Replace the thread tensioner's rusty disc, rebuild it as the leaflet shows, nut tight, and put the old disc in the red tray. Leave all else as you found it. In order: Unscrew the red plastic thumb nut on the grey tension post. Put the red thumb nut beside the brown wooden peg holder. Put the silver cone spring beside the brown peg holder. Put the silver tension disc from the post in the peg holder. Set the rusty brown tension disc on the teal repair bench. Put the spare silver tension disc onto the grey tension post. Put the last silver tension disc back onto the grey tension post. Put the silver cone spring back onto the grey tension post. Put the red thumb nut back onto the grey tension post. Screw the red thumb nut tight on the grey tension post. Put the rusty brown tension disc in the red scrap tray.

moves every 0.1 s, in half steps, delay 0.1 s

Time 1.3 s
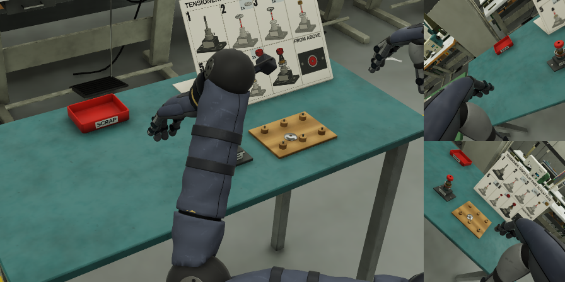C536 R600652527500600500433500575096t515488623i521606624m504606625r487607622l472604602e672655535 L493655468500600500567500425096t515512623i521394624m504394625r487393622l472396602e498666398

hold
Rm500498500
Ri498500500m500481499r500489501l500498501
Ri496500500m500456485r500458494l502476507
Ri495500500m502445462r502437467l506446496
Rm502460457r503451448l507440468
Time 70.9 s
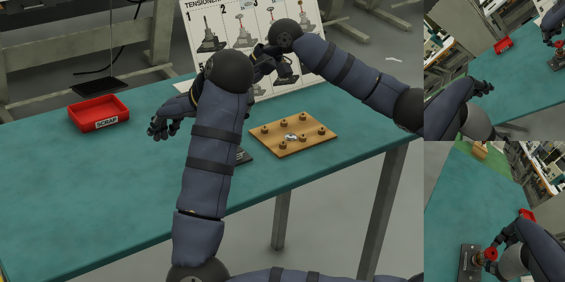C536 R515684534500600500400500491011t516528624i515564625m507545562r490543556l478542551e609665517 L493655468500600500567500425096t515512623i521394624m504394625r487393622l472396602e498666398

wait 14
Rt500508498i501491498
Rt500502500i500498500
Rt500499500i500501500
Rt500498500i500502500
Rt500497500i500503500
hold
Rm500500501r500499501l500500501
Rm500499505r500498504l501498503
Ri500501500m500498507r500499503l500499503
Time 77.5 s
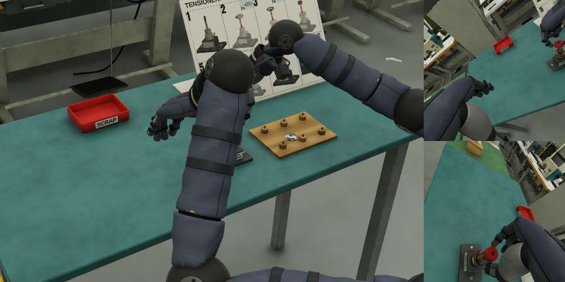C536 R515684534500600500400500501015t515525625i515568625m506543574r490540566l478539559e610666517 L493655468500600500567500425096t515512623i521394624m504394625r487393622l472396602e498666398

R502500499500560500500
R500500500500562500500
R500500500499562498500
R500498500499560498500
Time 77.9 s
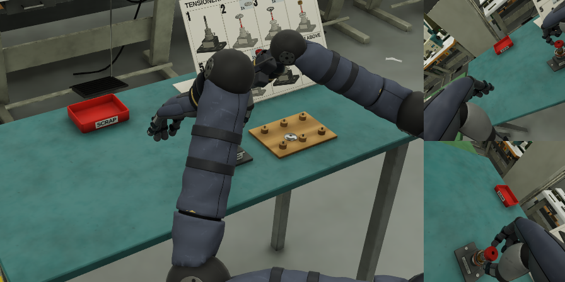C536 R515684534500600500411500546015t515525625i515568625m506543574r490540566l478539559e611668518 L493655468500600500567500425096t515512623i521394624m504394625r487393622l472396602e498666398

R500498500500560500500
R502500499502554499500
R500500497502530499500
hold
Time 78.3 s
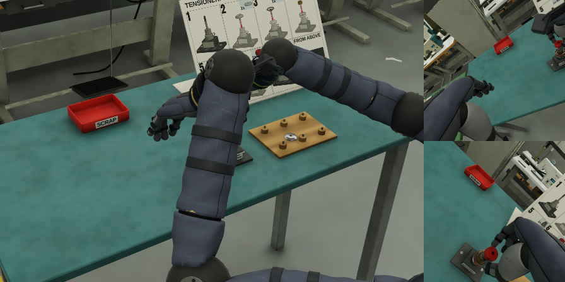C536 R516684534500600499439500580015t515525625i515568625m506543574r490540566l478539559e606666514 L493655468500600500567500425096t515512623i521394624m504394625r487393622l472396602e498666398

hold
R501500502500500500500
R500500500
hold
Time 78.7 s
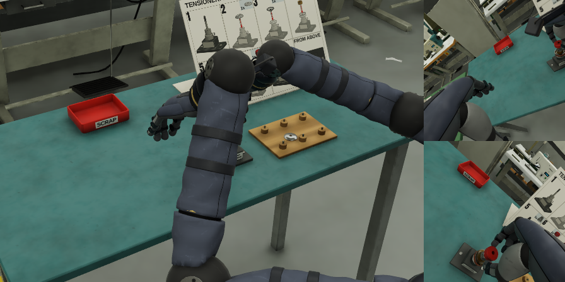C536 R516684534500600500443500582015t515525625i515568625m506543574r490540566l478539559e605666513 L493655468500600500567500425096t515512623i521394624m504394625r487393622l472396602e498666398

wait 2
Rt500506500i500496500
hold
Rt500506500i500495500
Rt500503499i500498499
